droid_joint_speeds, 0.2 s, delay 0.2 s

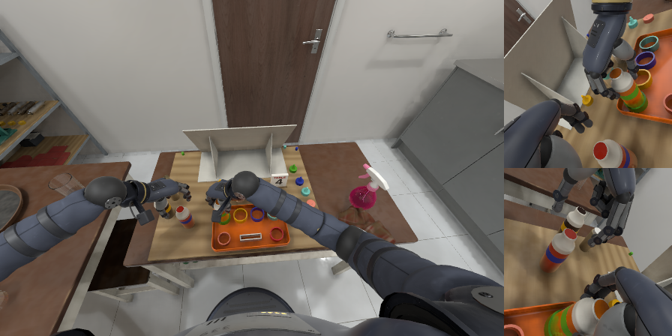R joints 31 11 -56 103 28 -74 11, 444 77 112, -2 0 -100, 61 79 -1, 37, tips 15 19 124, 24 72 125, 6 71 125, -10 42 56, -22 42 51. L joints 26 64 -44 124 57 -55 8, 436 213 160, -1 1 -100, -74 67 1, 65, tips 15 -6 125, 24 -87 126, 6 -87 125, -10 -41 66, -21 -39 60. Torso joints 745. Base. Camera 127 -7 702, 63 -6 -77, -9 -100 0

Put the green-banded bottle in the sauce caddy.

[-0.04, 0.02, -0.01, -0.03, -0.02, 0.06, -0.01, 0.77, 0.000, 0.000, 0.000, 0.000, 0.000, 0.000, 0.000, 0.000, 0.000, 0.000, 0.000, 0.000, 0.000, 0.000, 0.000, 0.00, 0.00, 0.00, 0.00, 0.00, 0.00, 0.00, 0.31, 0.000, 0.000, 0.000, 0.000, 0.000, 0.000, 0.000, 0.000, 0.000, 0.000, 0.000, 0.000, 0.000, 0.000, 0.000, 0.000, 0.000, 0.000, 0.00]
